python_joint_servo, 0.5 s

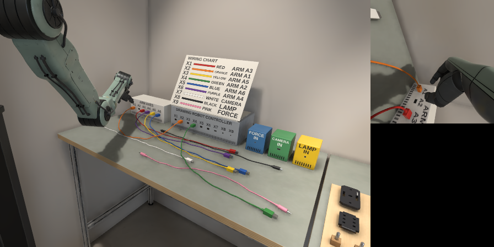R joints -72 34 73 21 -50 -82, 290 771 114, 51 54 -67, -69 73 5, 15, tips 20 32 148, 21 81 150, 8 52 87, -13 49 79. Torso joints 662. Base. Camera 278 -614 493, 24 90 -36, 97 -24 4
arm.servo_j([-1.252, 0.597, 1.272, 0.364, -0.881, -1.431])
arm.gripper.move(0.015)
arm.move_thumb(0.020, 0.032, 0.148)
arm.move_index(0.021, 0.081, 0.150)
arm.move_middle(0.008, 0.052, 0.087)
arm.move_ring(-0.013, 0.049, 0.079)
torso.move(0.662)
base.move(0.000, 0.000, 0.000)

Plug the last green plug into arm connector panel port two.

arm.servo_j([-1.169, 0.345, 1.719, 0.199, -1.047, -1.177])
arm.move_middle(0.008, 0.052, 0.090)
